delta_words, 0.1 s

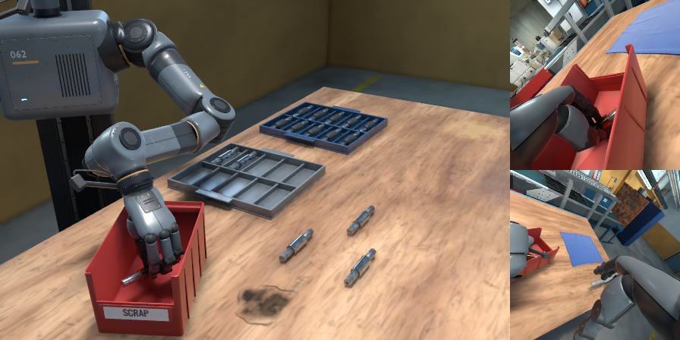R -476 301 893, 0 100 0, 12 0 -99, 96, tips 17 -13 122, 29 106 123, 6 107 125, -18 107 121. L -194 568 793, 0 100 0, -64 0 77, 14, tips 17 -31 123, 25 -61 125, 6 -61 125, -13 -55 120. Camera 626, -1 43 90, 100 2 0

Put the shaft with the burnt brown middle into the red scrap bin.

R up 1 away 1 L right 1 down 21 tipaway 0 close 14t504471488i499518493m500507497r500503499
